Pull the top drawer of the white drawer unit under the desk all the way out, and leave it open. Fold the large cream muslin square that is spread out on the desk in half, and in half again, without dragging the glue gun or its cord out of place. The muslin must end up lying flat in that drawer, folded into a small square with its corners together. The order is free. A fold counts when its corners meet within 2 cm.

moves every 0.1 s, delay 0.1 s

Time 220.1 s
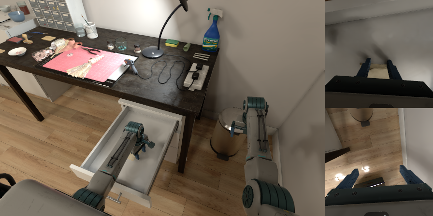C546 R602679370514599493586484452110e570625286 L473719373504600497443500418043e444651289 E521546

hold
L501499499
L501501499
L500502499
L500502499
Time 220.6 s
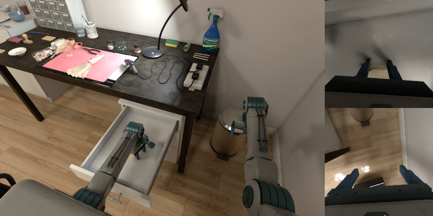C546 R602679370514599493586484452110e570625286 L473720373504600497443500418043e444651289 E521546

hold
hold
hold
L500499500
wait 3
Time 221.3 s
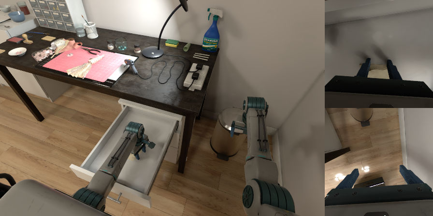C546 R602679370514599493586484452110e570625286 L473720373504600497443500418043e444651289 E521546

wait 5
L500499499500500500506
L500501498
L500502498
hold
hold
